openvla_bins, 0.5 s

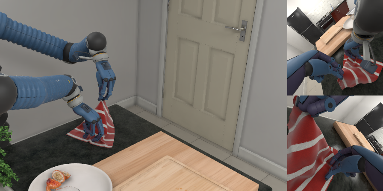R -217 166 1568, -6 89 45, 92 23 -32, 28, tips 14 19 144, 24 62 142, 7 62 142, -9 31 70. L -177 9 1623, -13 92 37, -62 -37 69, 0, tips 15 -34 144, 24 -41 142, 6 -42 143, -10 -36 57. Camera 1777, 3 -90 -44

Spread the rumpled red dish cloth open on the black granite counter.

128 128 128 128 128 128 25 129 132 128 128 122 128 128 122 128 128 128 128 128 128 128 128 128 128 0 128 128 128 128 128 128 128 128 128 128 128 128
